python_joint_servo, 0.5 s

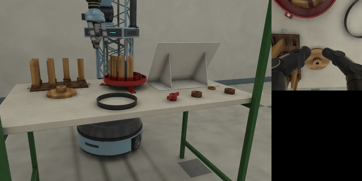R joints -43 33 -19 109 19 37 -32, 624 310 993, 5 5 -100, 71 70 7, 21, tips 0 -23 176, 30 123 159, 0 21 178, -30 124 157. Torso joints 555. Base. Camera 1555 971 1063, -87 -40 -28, -42 91 2
arm.servo_j([-0.752, 0.574, -0.329, 1.900, 0.328, 0.650, -0.561])
arm.gripper.move(0.021)
arm.move_thumb(0.000, -0.023, 0.176)
arm.move_index(0.030, 0.123, 0.159)
arm.move_middle(0.000, 0.021, 0.178)
arm.move_ring(-0.030, 0.124, 0.157)
torso.move(0.555)
base.move(0.000, 0.000, 0.000)

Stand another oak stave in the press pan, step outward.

arm.servo_j([-0.502, 0.572, -0.321, 1.930, 0.350, 0.632, -0.827])
arm.move_index(0.030, 0.125, 0.157)
arm.move_middle(0.000, 0.022, 0.178)
